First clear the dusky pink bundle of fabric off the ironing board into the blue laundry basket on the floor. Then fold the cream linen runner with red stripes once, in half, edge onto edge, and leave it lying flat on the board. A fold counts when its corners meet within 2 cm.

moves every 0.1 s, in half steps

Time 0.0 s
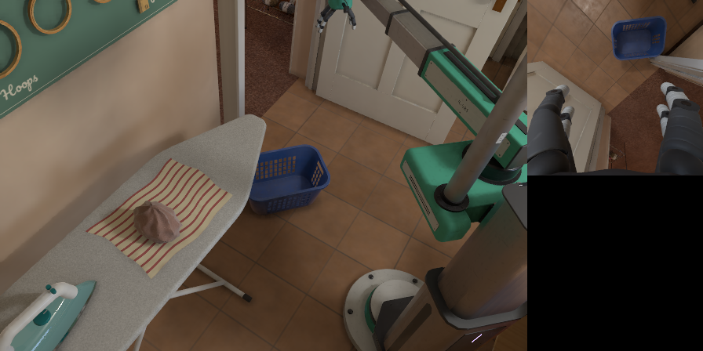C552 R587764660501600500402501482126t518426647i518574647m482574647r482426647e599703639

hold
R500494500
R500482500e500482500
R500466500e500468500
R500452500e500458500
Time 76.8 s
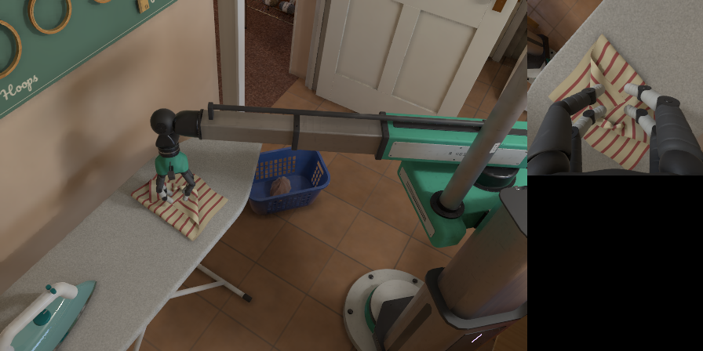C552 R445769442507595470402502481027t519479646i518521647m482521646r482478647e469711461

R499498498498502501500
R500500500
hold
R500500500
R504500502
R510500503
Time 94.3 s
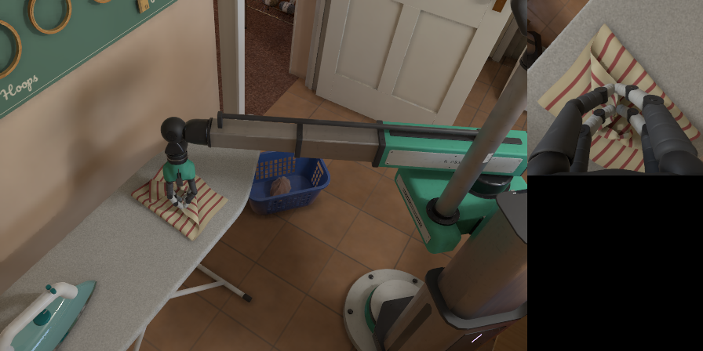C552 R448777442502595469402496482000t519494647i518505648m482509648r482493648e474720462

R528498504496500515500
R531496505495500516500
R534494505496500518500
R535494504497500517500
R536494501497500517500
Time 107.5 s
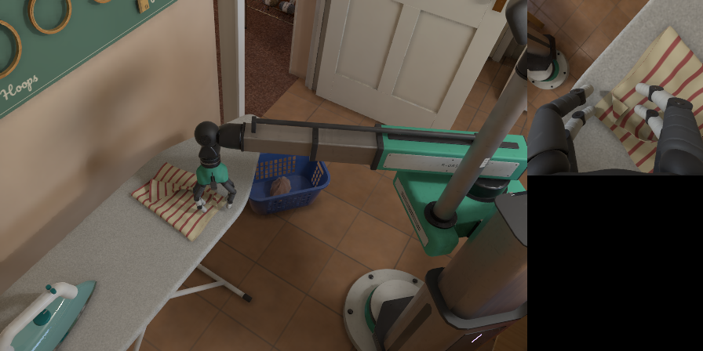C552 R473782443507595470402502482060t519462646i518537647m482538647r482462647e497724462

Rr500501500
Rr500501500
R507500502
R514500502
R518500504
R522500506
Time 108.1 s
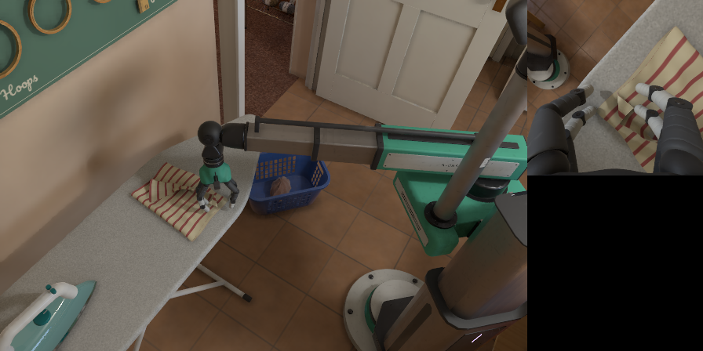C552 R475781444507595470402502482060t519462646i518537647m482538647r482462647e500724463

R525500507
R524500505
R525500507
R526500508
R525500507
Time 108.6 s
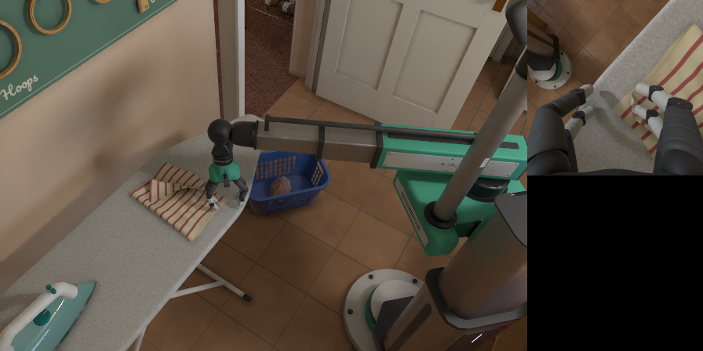C552 R482781446507595469402502482060t519462646i518537647m482538647r482462647e507724464

R522500506
R519500506
R515500504
R508500501
hold
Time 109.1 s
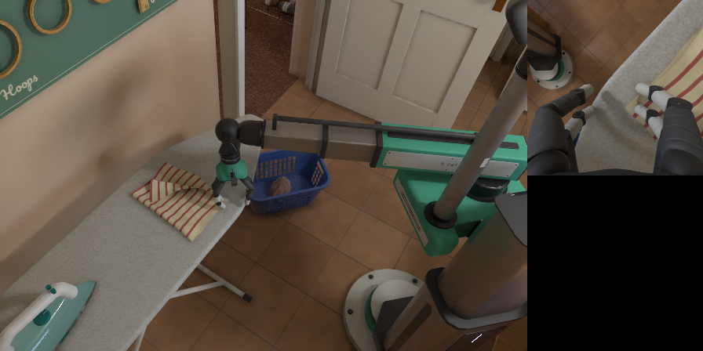C552 R487781447507595470402502482060t519462646i518537647m482538647r482462647e511724465

hold
hold
R508500504
R516500508
R519500509
R518500507
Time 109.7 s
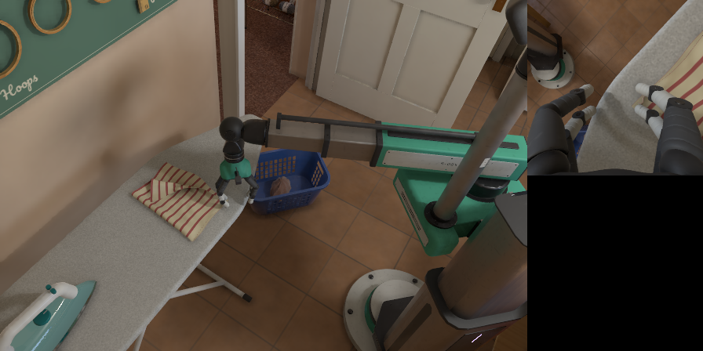C552 R490781448507595470402502482060t519462646i518537647m482538647r482462647e514724466

R512500503
hold
hold
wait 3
R500496500
R500482500e500482500
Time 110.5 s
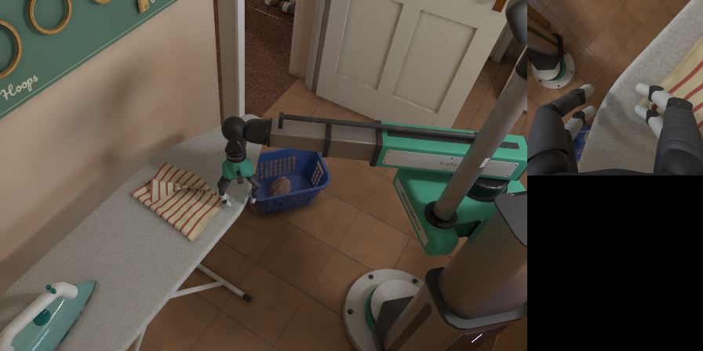C552 R491781449507595470402502482060t519462646i518537647m482538647r482462647e515724467

R500466500e500466500
R500456500e501458502
R500456500e500456500
R500464500e500464500
R500482500
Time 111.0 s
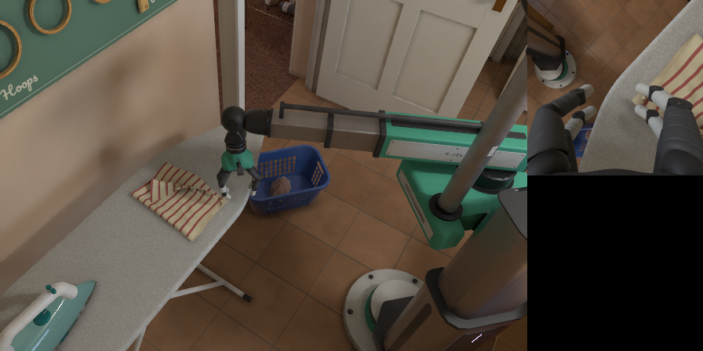C552 R491772449507595470402502482060t519462646i518537647m482538647r482462647e515713467

hold
hold
R484500499500492500500t500506500i500494500m500494500r500506500
R467500499500484500500t500512500i500488500m500488500r500512500
R453500500500478500500t500512500i500488500m500488500r500512500
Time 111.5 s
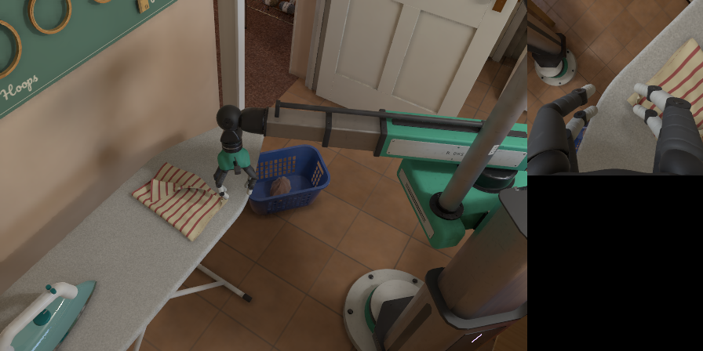C552 R488770448509595470403502476050t519467647i518533647m482534647r482466647e511713466

R448500501500474500500t500511500i500488500m500488500r500512500
R443500500500474500500t500503500i500494499m500495499r500505499
R439500498500472500500t500502500i500497500m500497500r500503500
R439500498500472500500t500502499i500496499m500497499r500503499
R443500500500474500500t500506499i500492498m500492498r500508498
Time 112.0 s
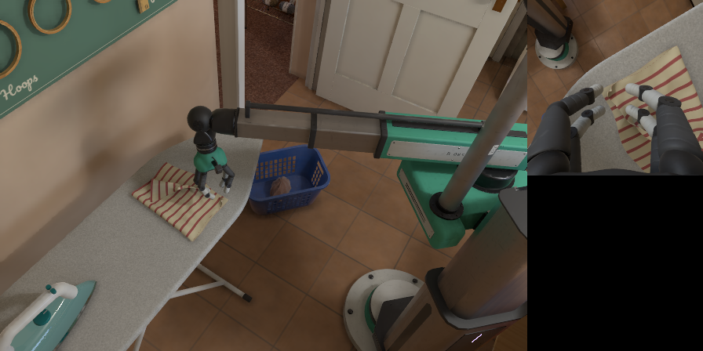C552 R473770448516595473412502452030t519476646i518522647m482523646r482477646e490713465

R453500500500478500500t500501500i500498500m500498500r500501500
R463500500500482500500t500503500i500495499m500495499r500505499
R480500500t500499501i500504501m500502501r500497501
Rm500502501r500498501
hold
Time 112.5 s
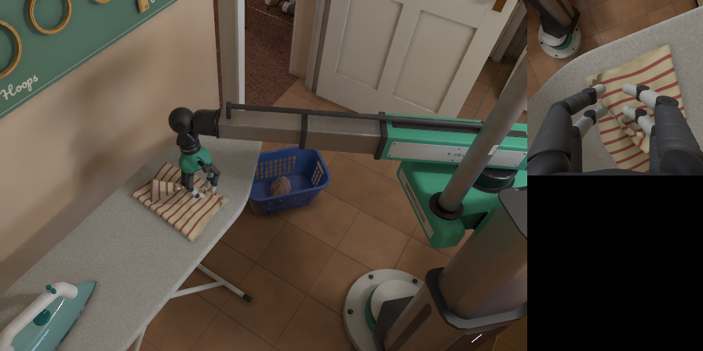C552 R465770447520595476419502441025t519479647i518520646m482520646r482480646e480713464

R500500500
R496500501500498500500
R486500501500494500500
R472500499500488500500
R459500498500484500500
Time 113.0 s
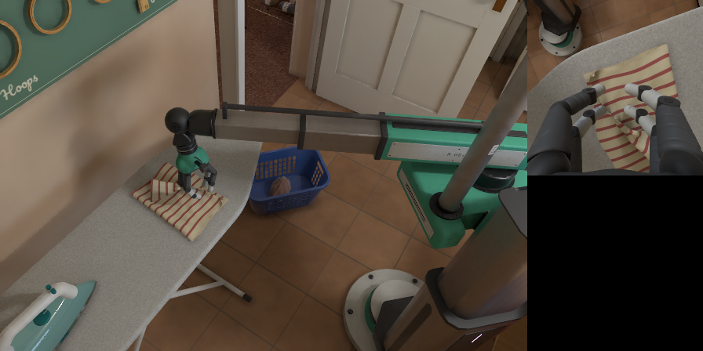C552 R462770447521595477422502437027t519479647i518521646m482521647r482479647e476713463

R450500500500480500500
R446500500500478500500
R443500500500478500500
R440500500501476502500
R436500498501474502500
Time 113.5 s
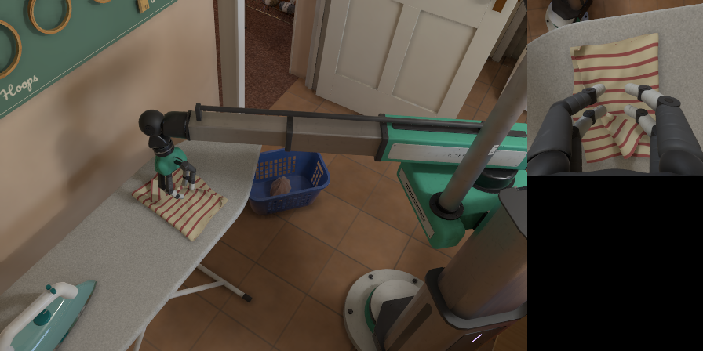C552 R448770447525595482437502422027t519479647i518521646m482521647r482479647e459713461

R436500498500476500500
R439500498500476500500
R443500500500478500500
R448498501500480500500
R456500500500482500500
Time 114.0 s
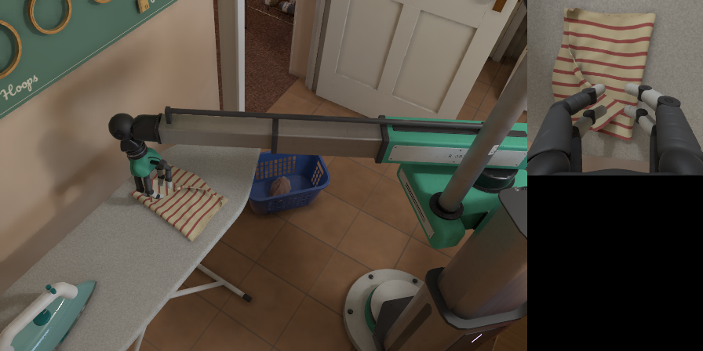C552 R432770447529595488456502410027t519479647i518521646m482521647r482479647e440713458

R464500499500486500500
R480500500
hold
hold
hold
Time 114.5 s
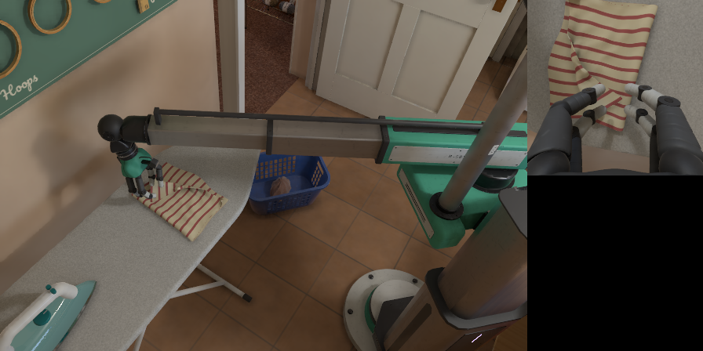C552 R428770447530595490462502408027t519479647i518521646m482521647r482479647e434713457

R510500507497502502500
R518500514494504505500
R521498519491506504500
R517498517491506504500
R510498510
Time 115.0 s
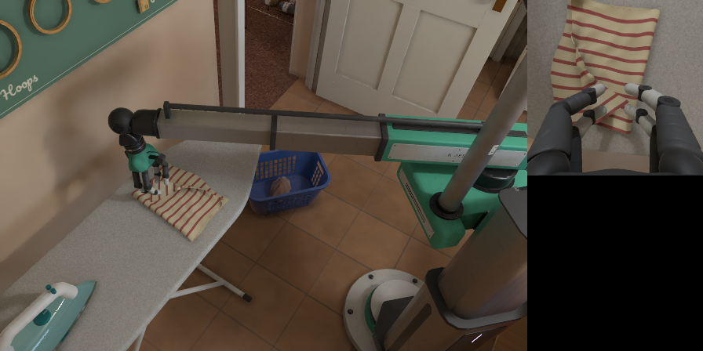C552 R431770450526595483458495409027t519479647i518521646m482521647r482479647e441713463

hold
hold
hold
R500502500
R500510500e500510500
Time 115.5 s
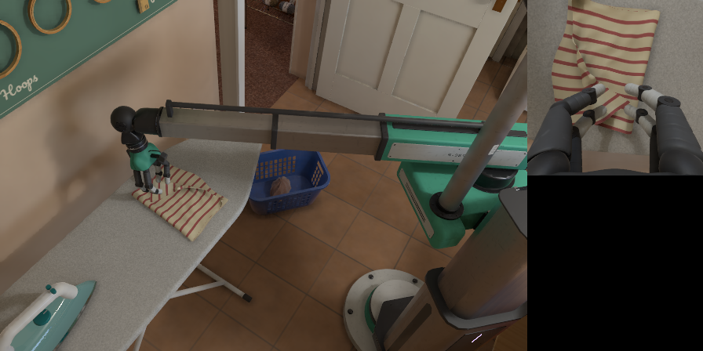C552 R432770451526595482458495409027t519479647i518521646m482521647r482479647e441713464

R500526500e500526500
R500540500e502538499
R500546500e502544499
R500542500e500542500
R500528500e498528501
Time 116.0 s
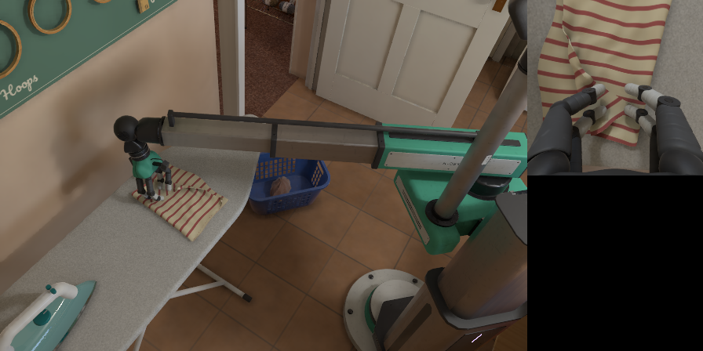C552 R432780451526595482458495409027t519479647i518521646m482521647r482479647e441723464

hold
R500500500500502500500
hold
hold
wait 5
R500502500
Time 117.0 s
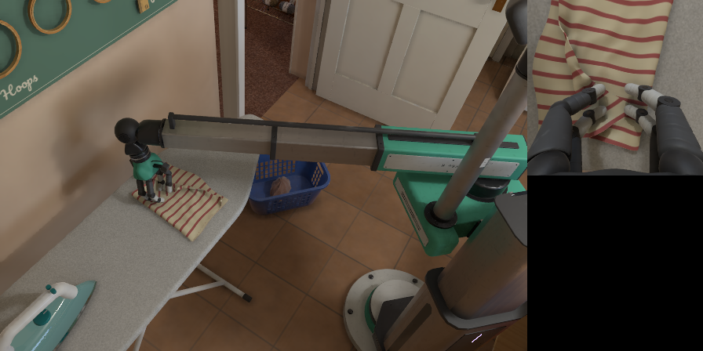C552 R432781450526595482457495410027t519479647i518521646m482521647r482479646e441724464

hold
R500502500
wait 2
Rt500505500i500496500m500495500r500504500
hold
Rt500505500i500495500m500495500
Rt500505500i500495500m500495500r500504500
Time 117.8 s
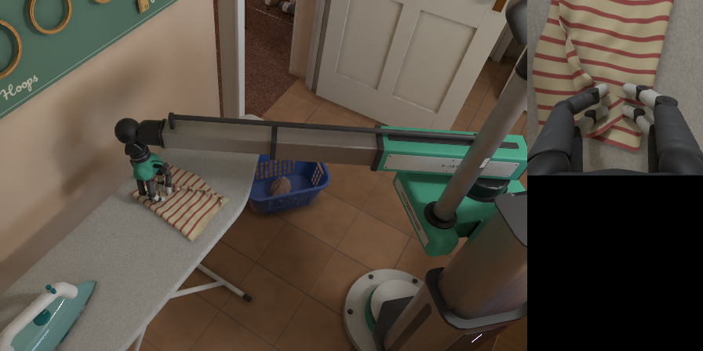C552 R432781451526595482457495410019t519484647i518518646m482517647r482481646e441724464

Rt500505500i500495500m500495500r500504500
Rt500505500i500495500m500495500r500504500
Rt500505500i500495500m500495500r500504500
Rt500505500i500495500m500495500r500505500
Rt500505500i500495500m500495500
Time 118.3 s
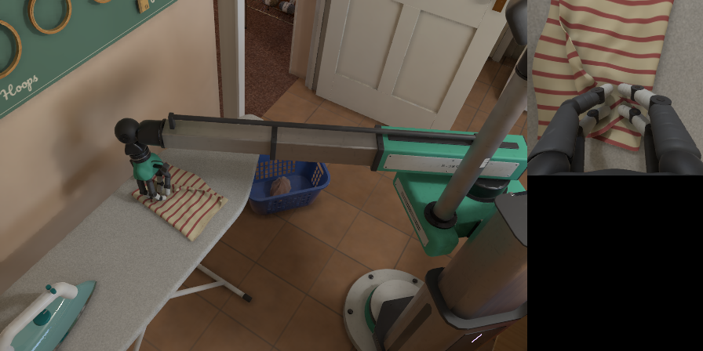C552 R432781451526595482457495410006t519490647i518512647m482511647r482485646e441724464

Rt500505500i500495500m500494500r500505500
Rt500505500i500495500m500494500r500505500
Rt500505500i500495500m500494500r500505500
Rt500505500i500494500m500494500r500505500
Rt500505499i500492499r500506500
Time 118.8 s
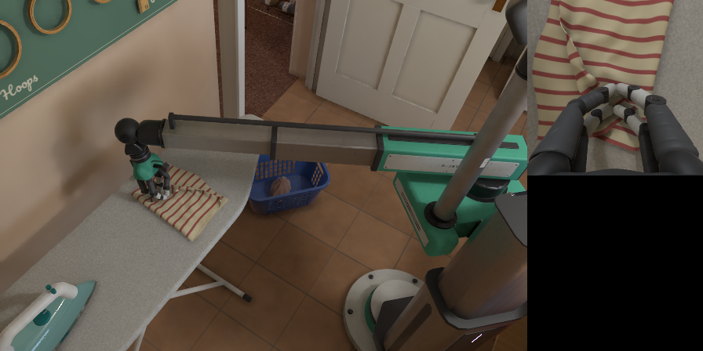C552 R432781451526595482457495410000t519495648i518508648m482504647r482490647e441724464

hold
Rr500507499
Rt500506497i500491496m500494497r500505497
Rt500510495i500486493m500489494r500510495
Rt500512494i500484492m500487493r500512494
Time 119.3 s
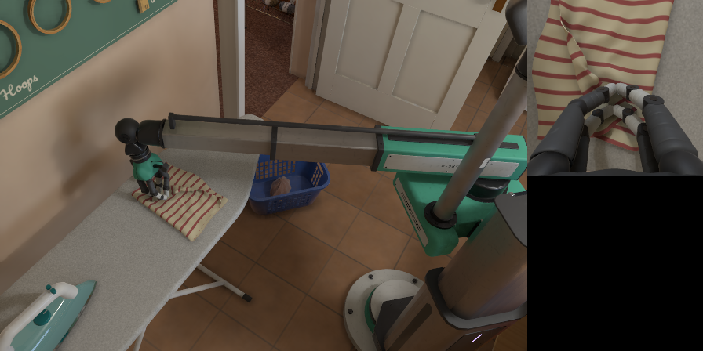C552 R432781451526595482457495410000t519496648i518507649m482501647r482492647e441724464

hold
Rt500511495
Ri500484493
R500498500
R500490500e500490500
R500478500e500478500
R500474500e500474500
R500484500
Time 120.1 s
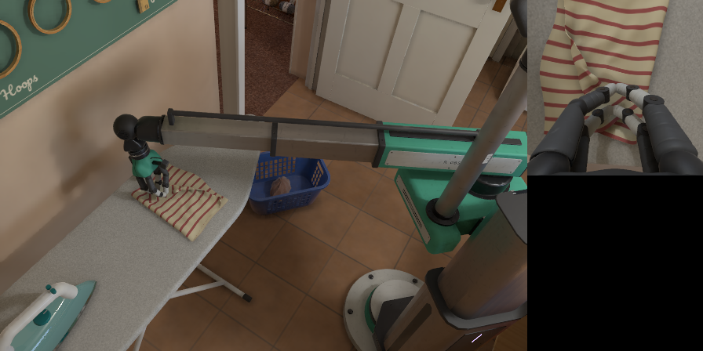C552 R432777450526595482457495410000t519496648i518507649m482501647r482492647e441720464

R500496500
Rt500500499i500497498m500503500r500501500
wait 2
Rt500503498i500495498m500498499r500503499
Rt500505498i500492497m500495498r500506498
Rt500505497i500491496m500494497
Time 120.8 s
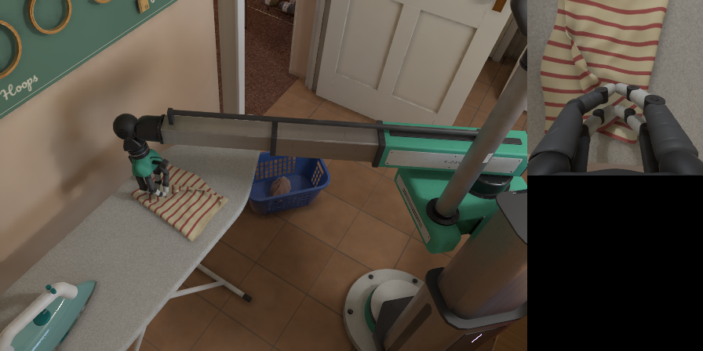C552 R432777450526595482457495410000t519495647i518507648m482504647r482493647e441720464

Rr500506497
Rr500505498
Rt500507497i500489495m500492496r500508496
Rt500508497i500488495m500491496r500509496
hold
Rt500507497i500489495
Rt500506497i500490496m500493497r500507497
hold
hold
Ri500489495m500492496r500508497
Rt500507497
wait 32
R500500507503494498500t500506498i500490496m500493497r500507497
R502500516508486497500t500495499i500501498m500504499r500497499
R501500522509482496500t500480500i500520500m500523501r500480501
R501500522512482496500t500469499i500531499m500533500r500470500
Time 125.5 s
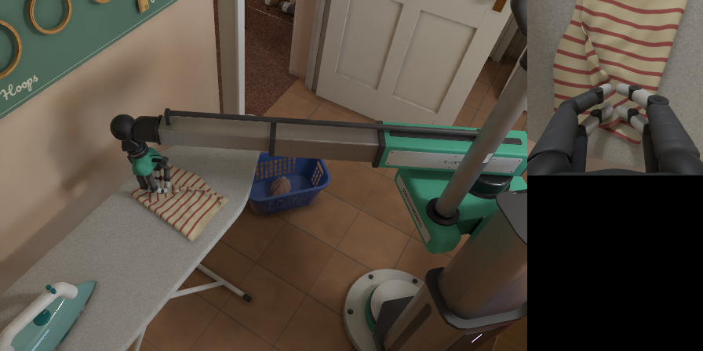C552 R432777454530595490467501406015t519484647i518514647m482514647r482485647e439720463

R500500520512484496500t500473500i500529500m500530500r500472500
R502500516510486497500
R500500510
Rm500503500
Rr500499500
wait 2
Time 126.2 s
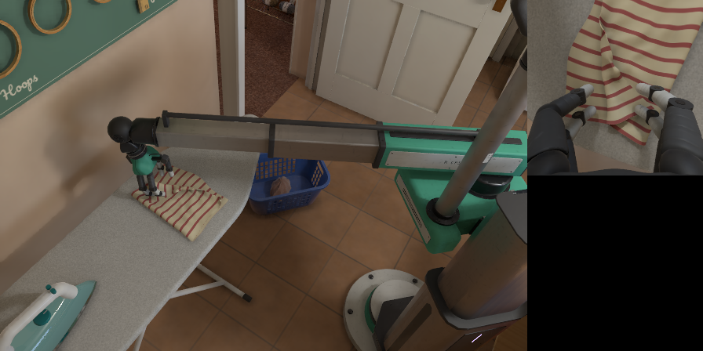C552 R433778458532595498474507404060t519462647i518538647m482538646r482462646e438720461

R500508500e500508500
R500520500e500520500
R500524500e500524500
R500516500
hold
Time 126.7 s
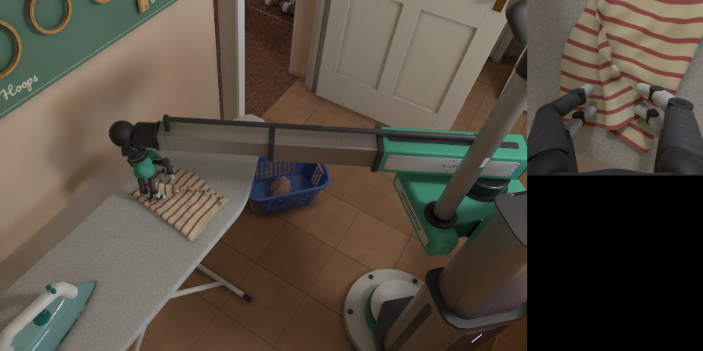C552 R433782457531595498474507404060t519462647i518538647m482538646r482462646e438724461

hold
R502500509
R504500519
R506500525
R506500528m500498500
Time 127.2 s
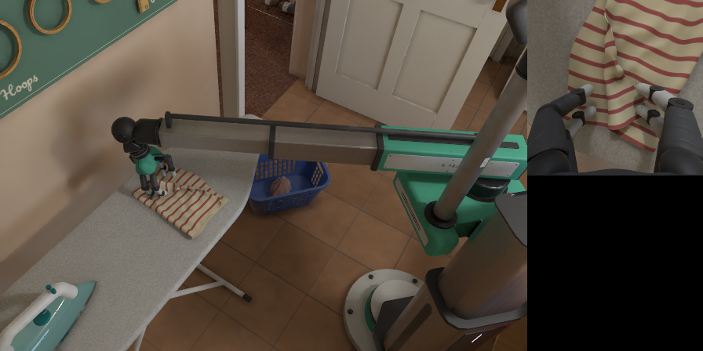C552 R434781461531595498475506404060t519462647i518538647m482540646r482462646e439724465

R507500530
R507500530
R506500525m500497500
R504500519
R503500510m500496500
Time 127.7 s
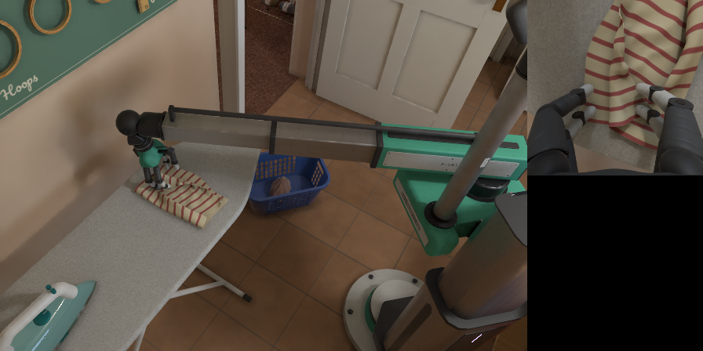C552 R435781468531595498474506404060t519462647i518538647m482539646r482462646e441724471

hold
hold
hold
R498500494
R497500485
R496500481
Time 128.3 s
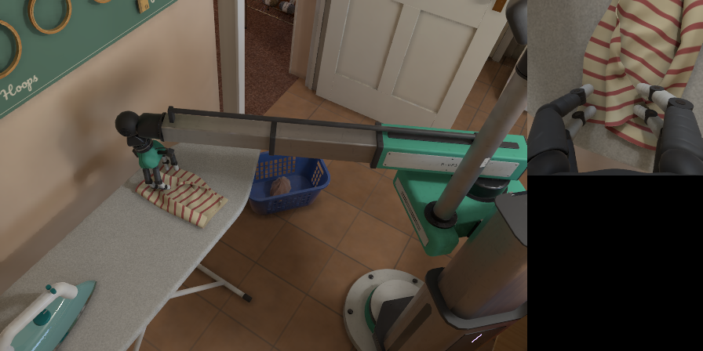C552 R435782466531595498474507404060t519462647i518538647m482535646r482462646e440724470

R493500478500498500500m500500501
R492500476m500501501
R493500473m500502501
R494500475m500504501
R495500476m500505501
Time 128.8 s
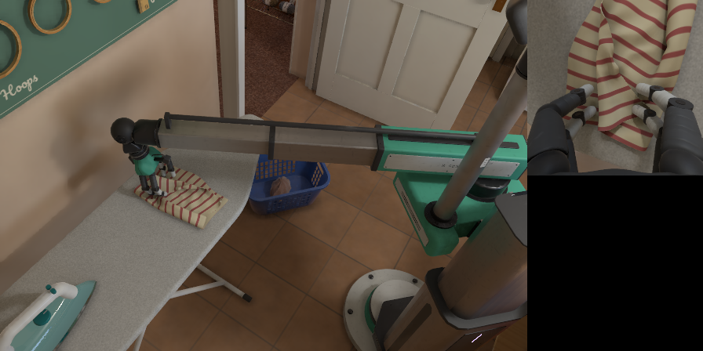C552 R433781460531595498475507403060t519462647i518538647m482534647r482462646e439724464

R495500479m500506500
R494500482m500506500
R494500489m500507500
hold
hold
Rm500504500
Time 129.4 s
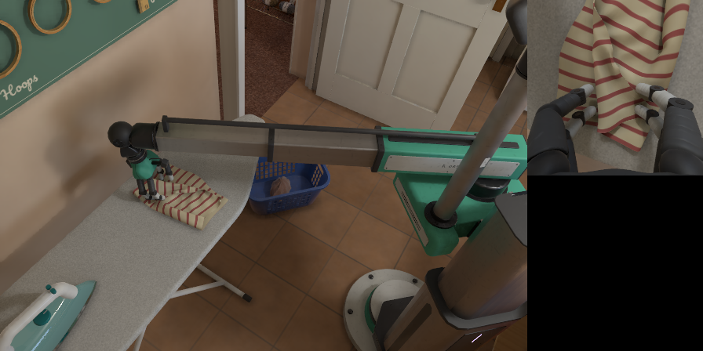C552 R432781457531595498475506403060t519462647i518538647m482539646r482462646e437724461

hold
hold
Rm500503501
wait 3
Rm500502500
hold
R500494500e500494500
R500478500e500478500
R500462500m500500501e499464498
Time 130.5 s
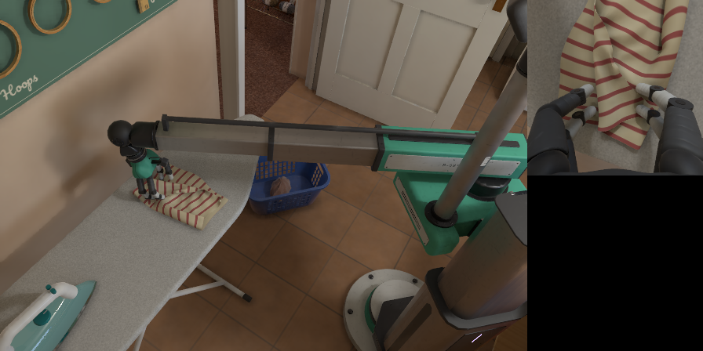C552 R432780457531595498475506403060t519462647i518538647m482540647r482462646e438722461

R500452500m500498500e497458500
R500454500e498456501
R500460500e502460499
R500476500
R500494500m500499500
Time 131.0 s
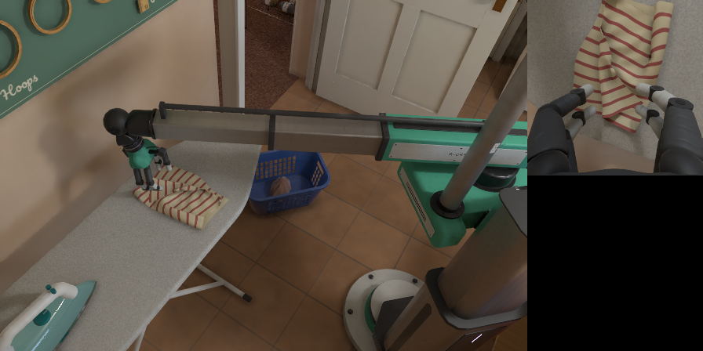C552 R432769457531595498475507403060t519462647i518538647m482539647r482462646e437711461

hold
hold
hold
R508502491500504503500t500496500i500504500m500504500r500496500
R516504481500508507500t500487500i500513500m500512500r500488500
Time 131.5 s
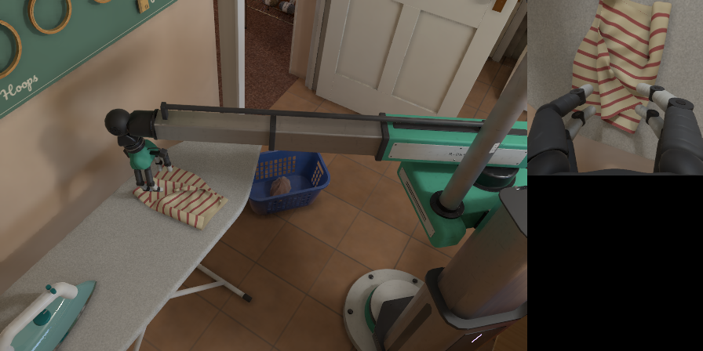C552 R433769455530595498473506404063t519460647i518539647m482540647r482460646e439711460

R523504473502510509500t500485500i500515500m500514500r500486500
R525506469503512510500
R527506465502514513500r500494500
R531506462502514513500t500499500
R532506459503514515500
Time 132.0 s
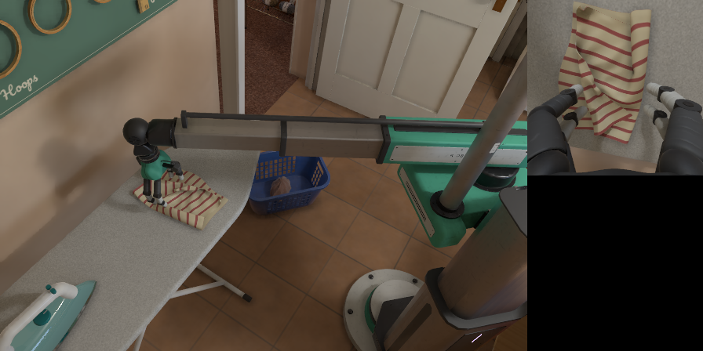C552 R440771446519598497461505408090t519447647i518553647m482552647r482447647e452711453

R532506459503516515500m500501500
R533504461502516513500
R531504462502514513500
R528502464504514512500
R526502468506514511500
